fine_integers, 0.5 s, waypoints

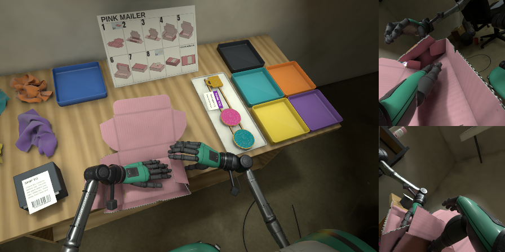R 458 -70 901, 36 76 -53, 22 48 85, 96, tips 15 -12 123, 21 106 124, 4 106 125, -13 107 122, -28 103 103. L 457 58 772, -5 -17 -98, 0 98 -17, 29, tips 55 -104 74, 27 -143 97, 4 -153 102, -18 -145 97, -40 -122 86. Base. Camera 182 103 1654, 45 -29 -84, -35 -93 13
45802,-6985,90135,5578,25158,13873,9600,1501,-1229,12297,2133,10553,12401,403,10633,12539,-1262,10654,12181,-2755,10255,10322,45684,5809,77243,-1,-30801,2712,2937,5508,-10383,7414,2701,-14304,9687,425,-15336,10187,-1777,-14524,9678,-3982,-12243,8551,0,0,0

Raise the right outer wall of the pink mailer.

45638,-10162,90421,5612,25162,13918,9600,1400,-749,12432,2122,10540,12482,410,10673,12533,-1255,10601,12184,-2799,10403,10264,45568,6021,76256,82,-30715,1835,1440,5482,-10386,7432,2710,-14315,9674,141,-13405,11880,-1781,-14509,9697,-3982,-12252,8541,-4,-4,0
